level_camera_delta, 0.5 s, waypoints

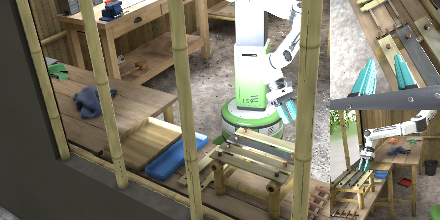R 384 906 1415, 30 82 -48, -84 -1 -54, 36. Camera 1190, -6 50 86, 99 11 0

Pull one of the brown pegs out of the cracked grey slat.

R484527395486538492500
